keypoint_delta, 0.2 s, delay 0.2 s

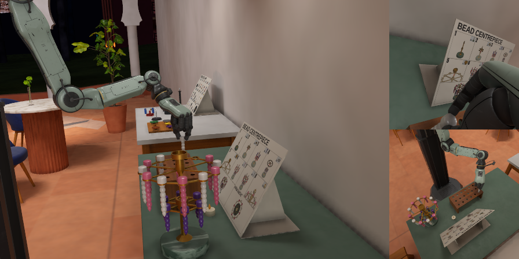R -69 387 1503, 3 100 -1, 82 -3 -57, 8, tips 19 36 148, 21 73 150, 8 53 79, -13 50 70. Camera 594, -1 23 97, 100 5 0

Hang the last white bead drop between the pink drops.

R503422481504499492492500502t501507498i501495498m500500500r500500500
